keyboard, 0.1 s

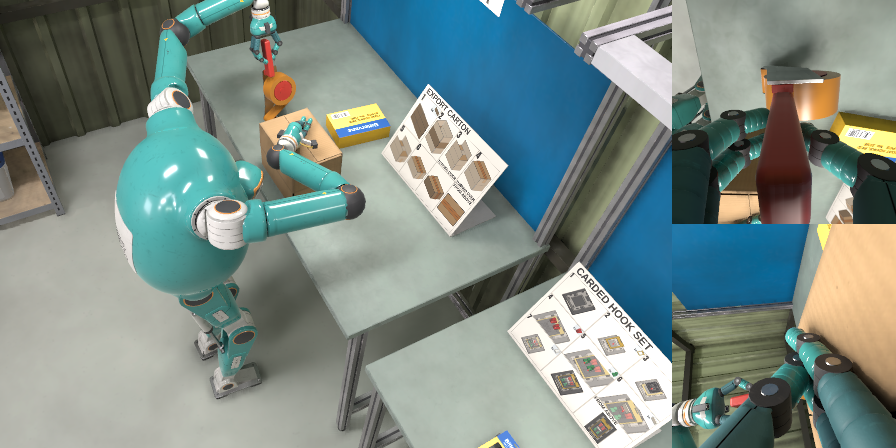R -19 1356 1509, 31 18 93, -6 98 -18, 0, tips 0 19 145, 12 10 156, -12 9 156. L -156 1316 1769, 13 97 -19, 86 -2 51, 16, tips 0 17 145, 12 -17 146, -12 -15 146. Base. Camera 1571, 5 78 62, 100 -6 0

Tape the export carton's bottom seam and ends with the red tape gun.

L> d3 r18 s4 i1 e3 l1 x15
